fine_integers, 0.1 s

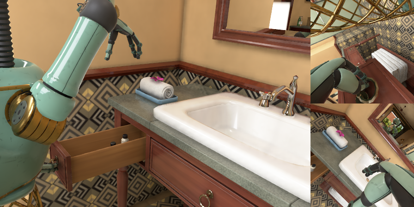R 380 25 456, 0 0 -100, 100 0 0, 81, tips 13 -10 103, 18 89 104, 3 90 105. L 206 192 45, 91 0 -41, 0 100 -1, 0, tips 13 -38 103, 18 -43 105, 3 -36 102. Camera -52 -711 607, 57 75 -33, 80 -59 5
37981,2538,45625,-22197,-22218,68,8060,1259,-1032,10331,1784,8896,10429,338,8961,10529,20630,19154,4475,-81,19961,-47,0,1331,-3783,10286,1812,-4256,10519,324,-3555,10208

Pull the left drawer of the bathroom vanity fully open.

37840,2520,45679,-22198,-22212,59,8060,1258,-1031,10331,1784,8896,10429,337,8960,10529,20193,19073,4546,-24,20007,-51,0,1431,-4830,9837,1655,-3259,10071,381,-3360,10117
